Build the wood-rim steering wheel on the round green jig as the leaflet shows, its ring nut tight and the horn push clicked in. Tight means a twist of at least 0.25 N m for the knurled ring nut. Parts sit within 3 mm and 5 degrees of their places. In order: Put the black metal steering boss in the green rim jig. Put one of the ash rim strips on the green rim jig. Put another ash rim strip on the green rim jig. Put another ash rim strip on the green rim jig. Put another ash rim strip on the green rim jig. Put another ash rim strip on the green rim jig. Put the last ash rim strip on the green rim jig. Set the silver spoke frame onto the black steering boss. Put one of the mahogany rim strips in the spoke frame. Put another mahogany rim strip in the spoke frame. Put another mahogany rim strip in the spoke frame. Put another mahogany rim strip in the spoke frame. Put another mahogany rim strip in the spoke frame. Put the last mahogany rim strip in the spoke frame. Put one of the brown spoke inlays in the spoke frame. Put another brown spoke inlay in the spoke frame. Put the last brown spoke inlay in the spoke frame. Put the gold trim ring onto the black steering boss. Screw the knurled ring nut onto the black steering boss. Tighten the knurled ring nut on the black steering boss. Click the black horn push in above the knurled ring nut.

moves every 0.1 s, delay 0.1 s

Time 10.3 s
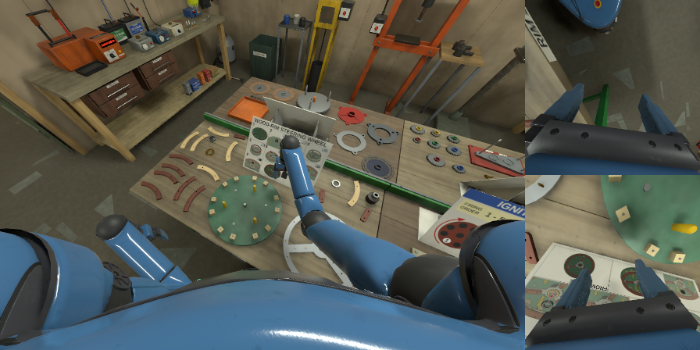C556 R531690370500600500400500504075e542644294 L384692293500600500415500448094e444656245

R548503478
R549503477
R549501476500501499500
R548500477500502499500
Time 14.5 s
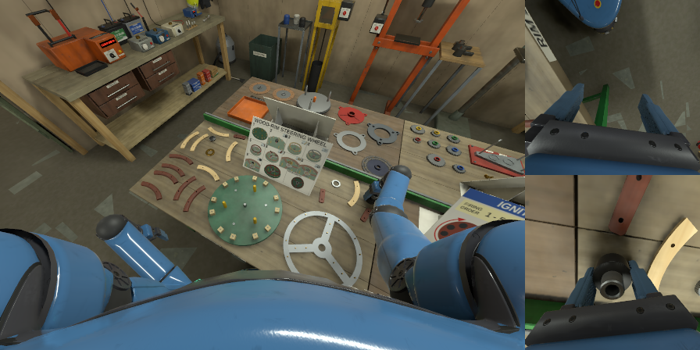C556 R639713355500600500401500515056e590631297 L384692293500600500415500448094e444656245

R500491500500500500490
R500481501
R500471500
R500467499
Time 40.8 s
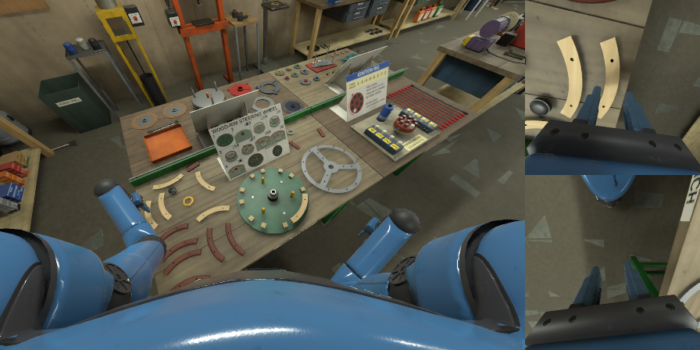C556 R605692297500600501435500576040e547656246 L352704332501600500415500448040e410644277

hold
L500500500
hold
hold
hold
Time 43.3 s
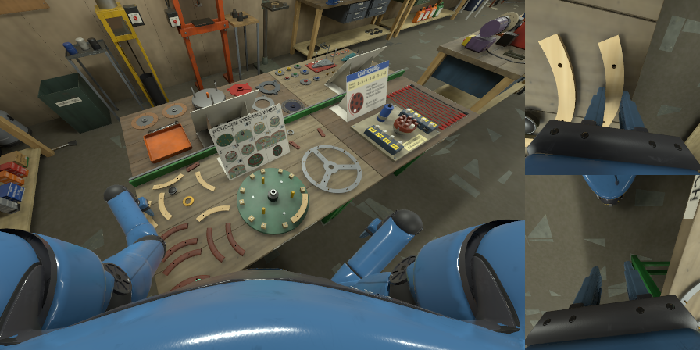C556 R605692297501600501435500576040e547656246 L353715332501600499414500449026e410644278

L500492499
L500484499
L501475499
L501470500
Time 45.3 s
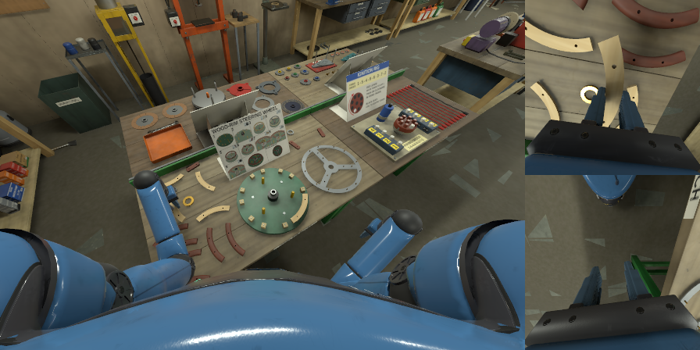C556 R605692297501600501435500576040e547656247 L404691334500600500414500449026e434654264

L553501502
L551502501
L552501501
L552501500
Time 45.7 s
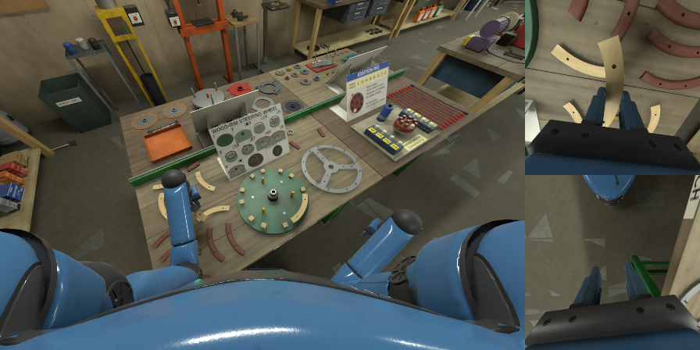C556 R605692297501600501435500576040e547656246 L427692334500600500414500449026e439655259

L552500500
L551500501
L551501503
L550501504
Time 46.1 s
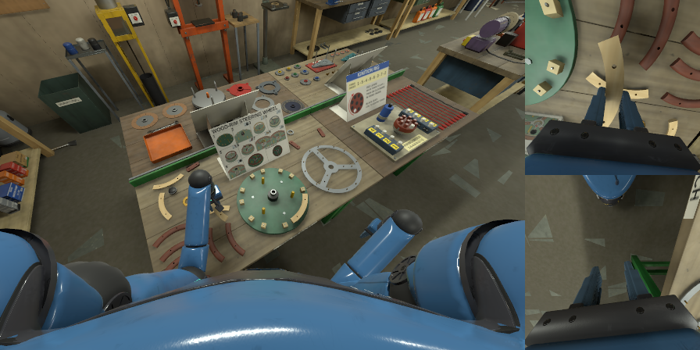C556 R605692297501600501435500576040e547656247 L450692335500600500414500449026e443655258

L549500503
L548501501500501499500
L545505500
L539510501
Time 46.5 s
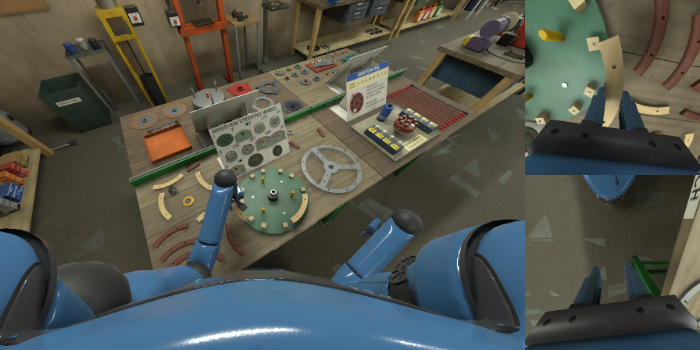C556 R605692297501600501435500576040e547656246 L470694335500600500414500449026e446655261

L524516501
L510518500
L503511500
hold
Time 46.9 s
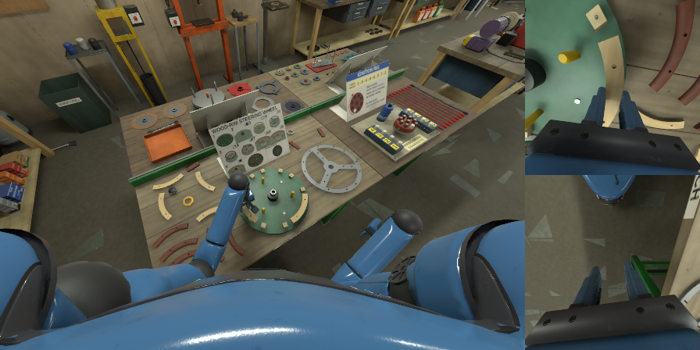C556 R605692297501600501435500576040e547656246 L475699335500600500414500449026e447654262

hold
L500500500
L500501500
L500504501
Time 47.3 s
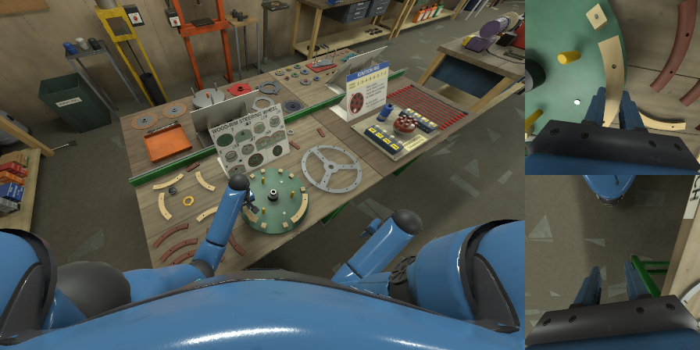C556 R605692297501600501435500576040e547656247 L475700336501600500414500449026e447654262

L499507503500499500500
L499508503
L500507501
L501506501
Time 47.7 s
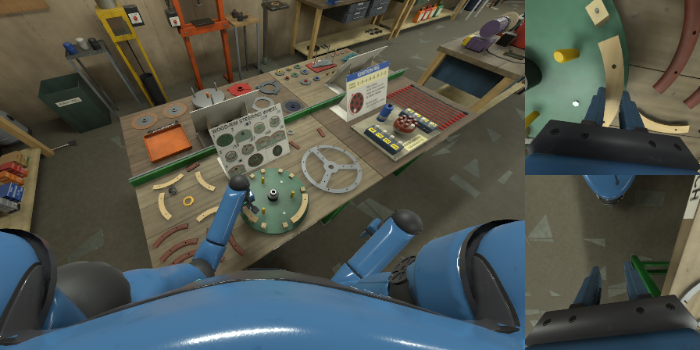C556 R605692297501600501435500576040e547656246 L475703336500600499414500449026e447654262

L501506501
L500506501
L500506501501500500500
hold
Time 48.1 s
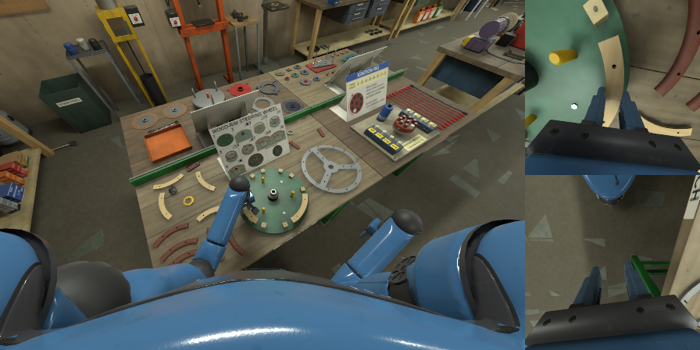C556 R605692298501600501435500576040e547656247 L475704337501600500414500449026e447654263

L500502502
hold
hold
L500502502500500500514
hold
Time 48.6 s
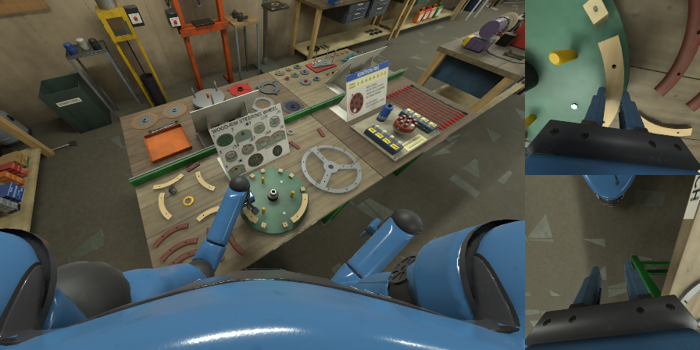C556 R605692298501600501435500576040e547656247 L475704337500600499414500449026e447654263

hold
hold
hold
hold
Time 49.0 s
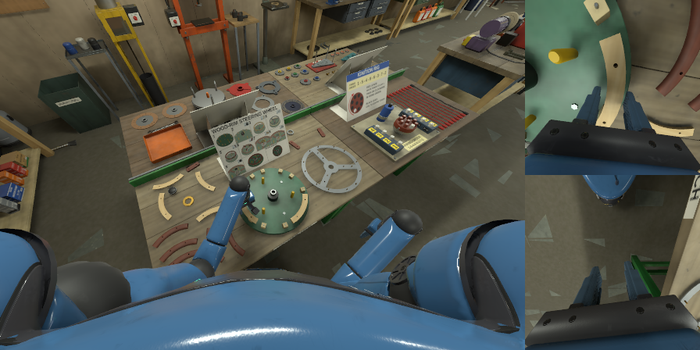C556 R605692297501600500435500576040e547656246 L475705337500600499414500449040e447654262

L501492499
L501481499
L493474500
L480472503
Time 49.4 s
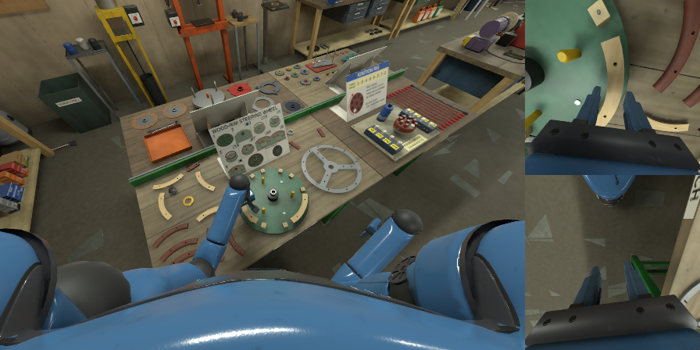C556 R605692297501600501435500576040e547656247 L474698337500600500414500449040e447654263

L466478505
L455489504
L449497502
L447499502
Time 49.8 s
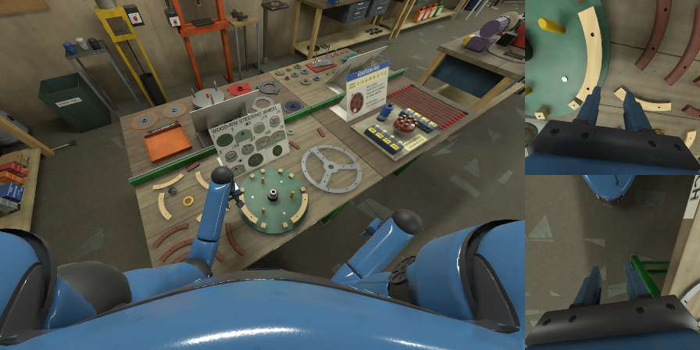C556 R605692297501600501435500576040e547656246 L452692339501600500414501449040e444654262

L446499502
L447499502
L448500503
L447500504
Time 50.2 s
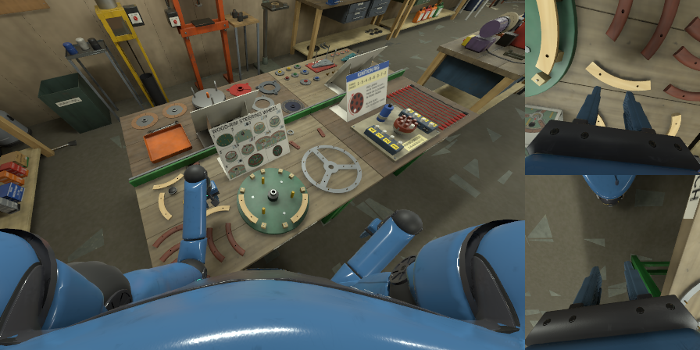C556 R605692297501600501435500576040e547656247 L432691340501600500414501449040e440654264

L447500505
L447500504
L447500503
L446501503
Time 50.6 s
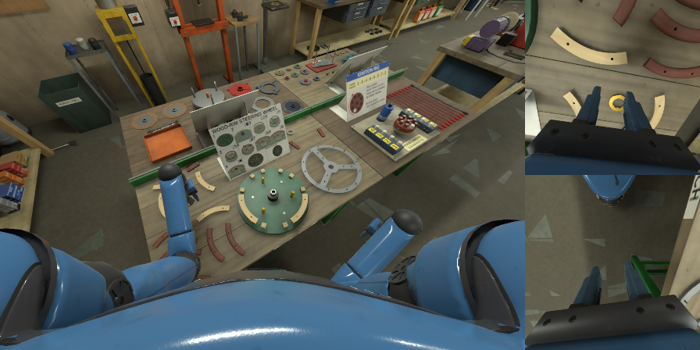C556 R605692297501600501435500576040e547656246 L408691341501600499414501449040e434653269

L446500504
L447500505
L449502505
L449504504
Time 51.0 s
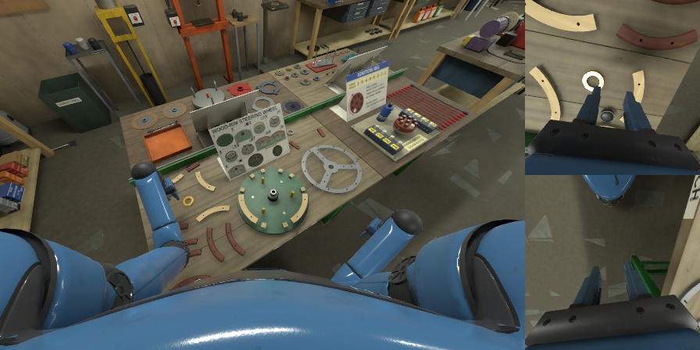C556 R605692297501600501435500576040e547656246 L384692343501600499414501449040e424649276

L454511503
L464520503
L476525503
L489524502501500501500
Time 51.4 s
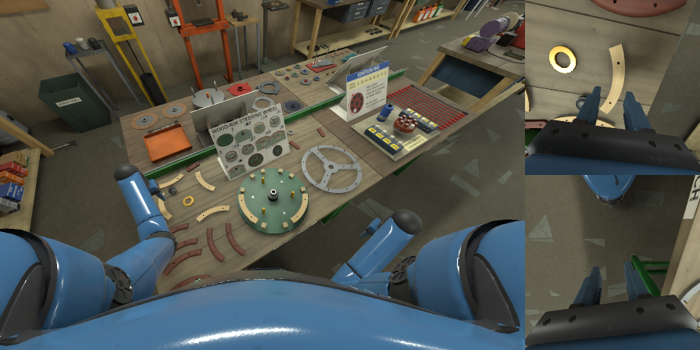C556 R605692297501600501435500576040e547656246 L368700344501600499414501449040e416645281

L497518501
L501508500
hold
hold
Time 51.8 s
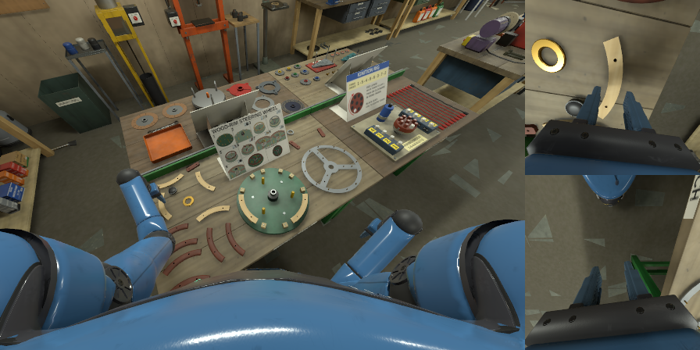C556 R605692297501600501435500576040e547656246 L367704345500600500414500449040e416645281

hold
L500509499
L500518497
L500520498
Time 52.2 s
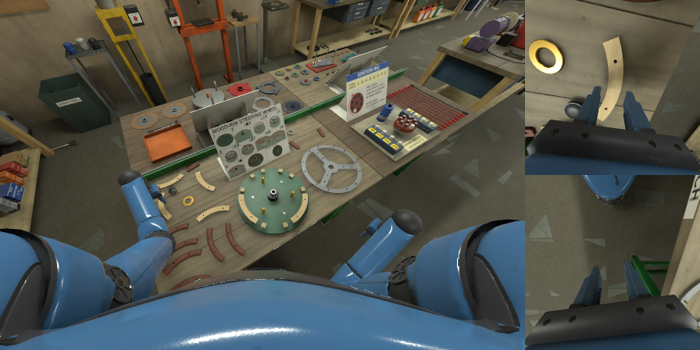C556 R605692297501600501435500576040e547656246 L367709344500600500414500449040e416645281

L500518499
L500513499
L499508499
hold
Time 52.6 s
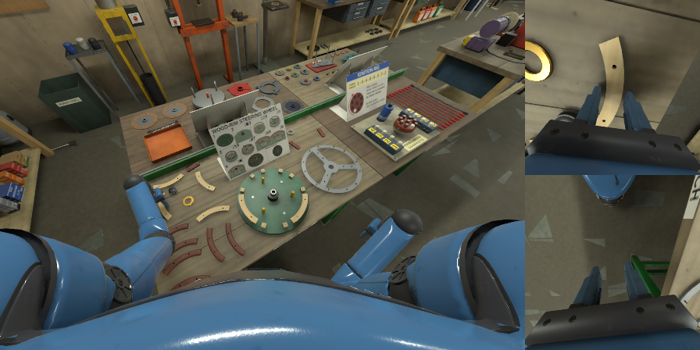C556 R605692297501600501435500576040e547656246 L367715344500600500414500449040e415645281

L500500500
L500500500500500500460
hold
hold
hold
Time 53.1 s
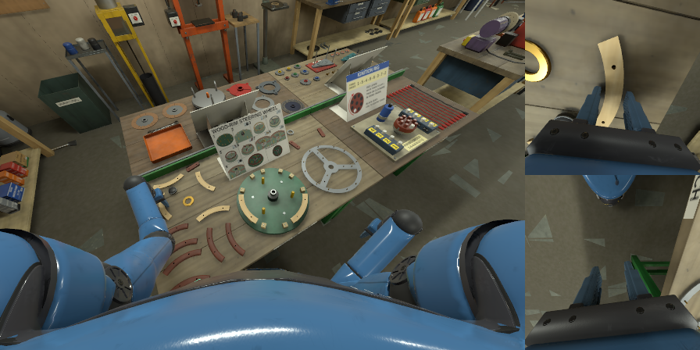C556 R605692297501600501435500576040e547656246 L367715344500600500414500449031e415645281

hold
hold
L500498500
L500491500
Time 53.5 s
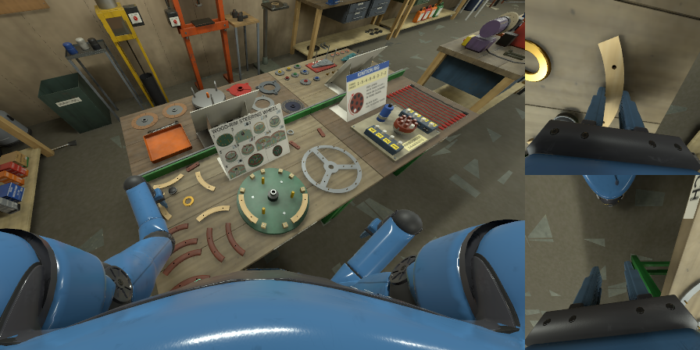C556 R605692297501600501435500576040e547656246 L367715344500600500414500449026e415645281

L500483500
L500475499
L499471498
L499481498
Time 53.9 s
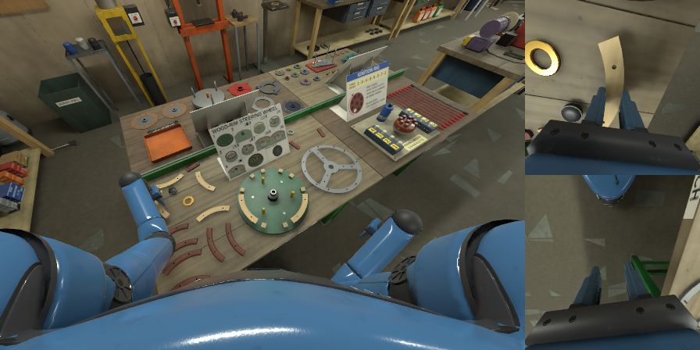C556 R605692297501600501435500576040e547656246 L367703343500600500414500449026e416645280

L500494499
hold
hold
L502490501500503500500
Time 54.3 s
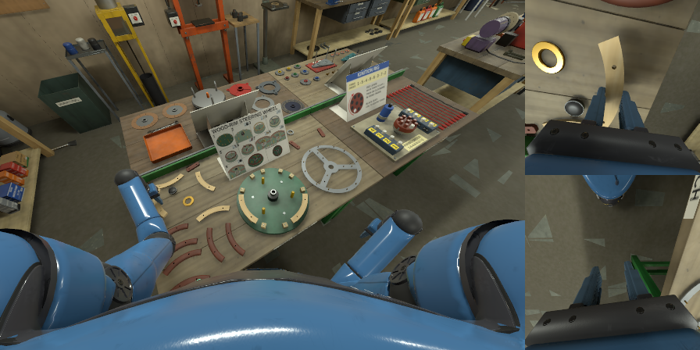C556 R605692297501600501435500576040e547656246 L367703343500600500414500449026e416645280

L507480502500506500500
L519477506500508500500
L532480511500510500500
L541487514500512500500
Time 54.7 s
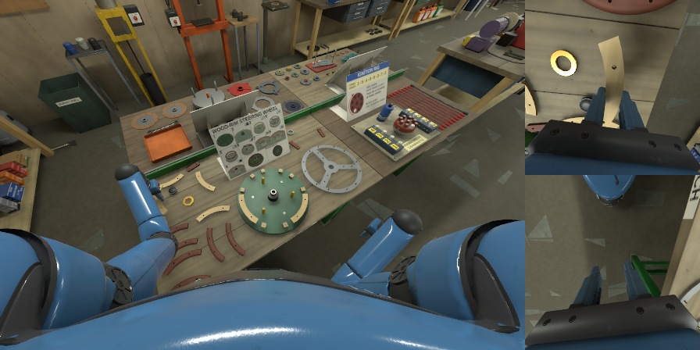C556 R605692297501600501435500576040e547656247 L375694346500600500408500460026e419646280

L546493516500513499500
L549497516500513499500
L549498515500513500500
L549499514500513500500
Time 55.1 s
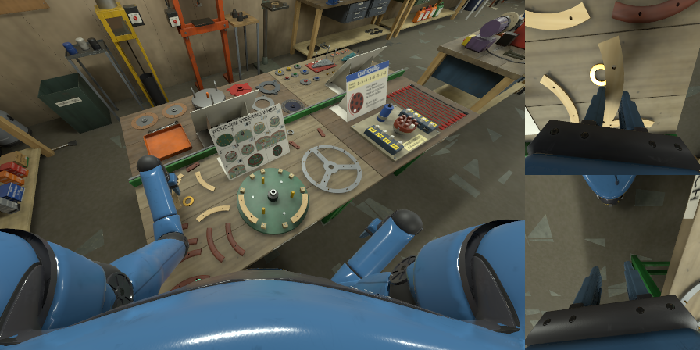C556 R605692297501600500435500576040e547656246 L399692354500600500402500482026e427648281

L550499513500513499500
L549500514500512499500
L548500517500512499500
L547500518500513500500
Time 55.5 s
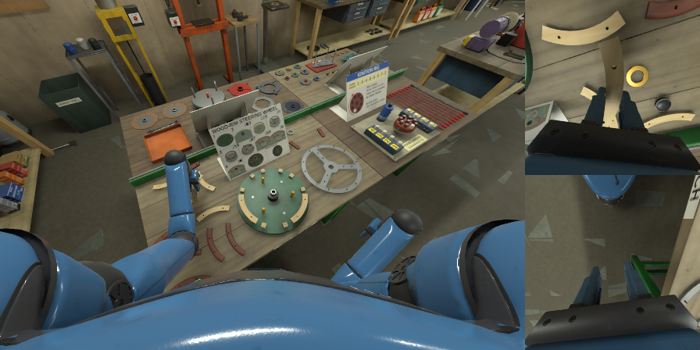C556 R605692297501600501435500576040e547656247 L421692361500600500400500501026e434648283

L548501517500513500500
L548501516500513499500
L548500515501513499500
L548500515501513499500
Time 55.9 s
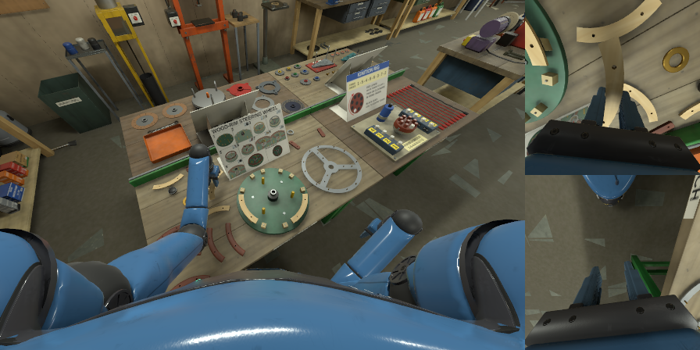C556 R605692297501600501435500576040e547656246 L443693368500600500402500522026e441646288

L548500516500513500500
L548501516500513500500
L548501516500513499500
L544505514500512499500
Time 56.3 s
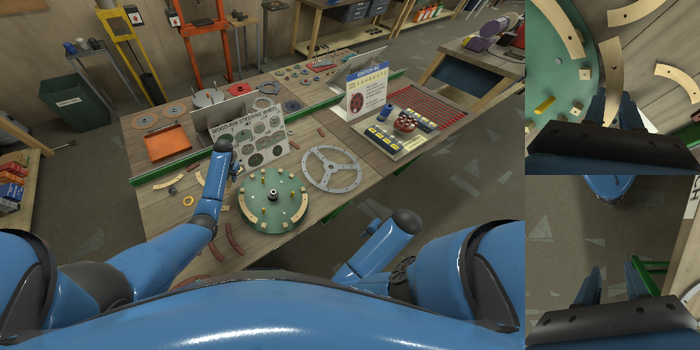C556 R605692297501600501435500576040e547656246 L464693375500600499409501541026e449641296

L537510511501510500500
L522515507501506500500
L508517503501503499500
L501512500
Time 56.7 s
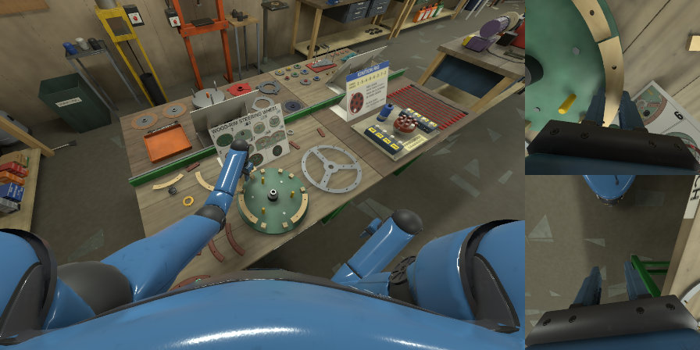C556 R605692297501600501435500576040e547656246 L473700378500600500413500548026e454638300

hold
L499500500500500500500
hold
hold
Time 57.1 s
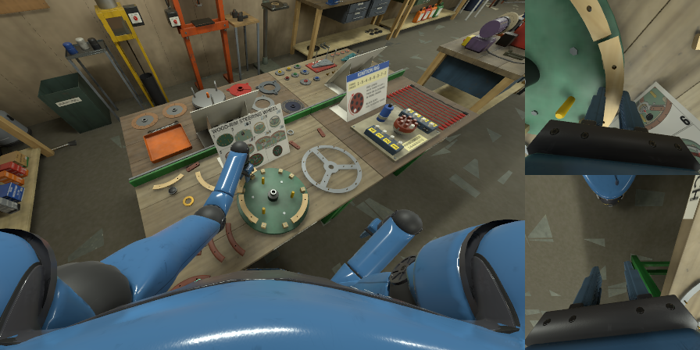C556 R605692297501600501435500576040e547656246 L473701378501600500413500548026e454638300

L501501499
L502503498
L503503498
L503502498
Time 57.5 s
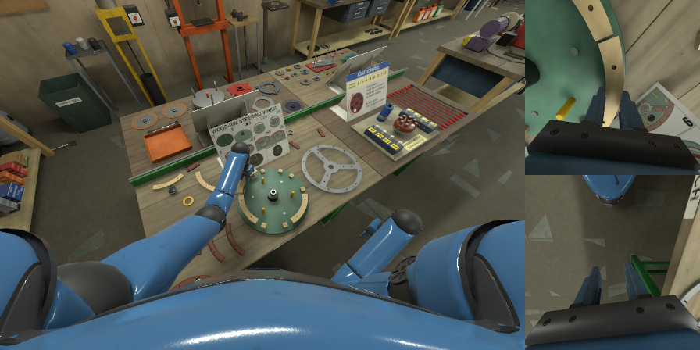C556 R605692297501600501435500576040e547656246 L473702377501600500413500548026e455638300

L503501497
hold
L500501499
L500503500
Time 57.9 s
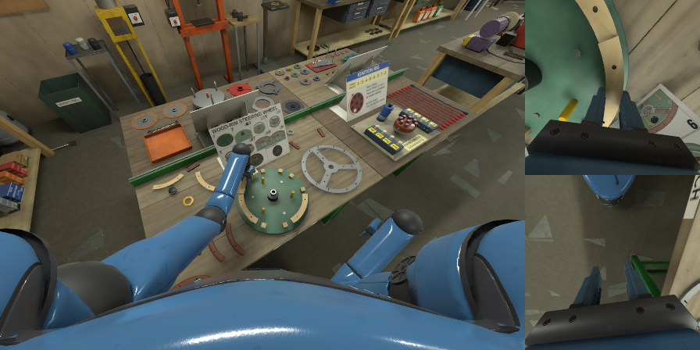C556 R605692297501600501435500576040e547656246 L474702377500600500413500548026e455638299

L500505500
L500505500
hold
L501498500
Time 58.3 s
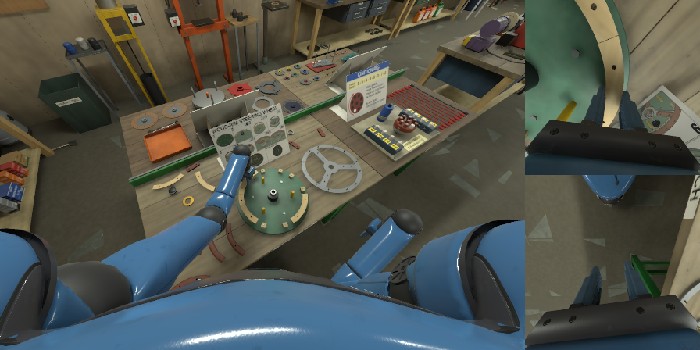C556 R605692297501600501435500576040e547656246 L474704376500600500413500548026e455638299

hold
hold
hold
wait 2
L500495500
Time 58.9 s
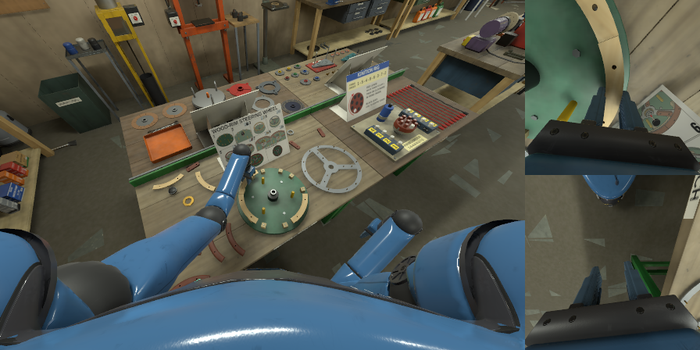C556 R605692297501600501435500576040e547656246 L475703376500600500413500549026e455638299

L500490500
L499488500
L498488501
L497493502
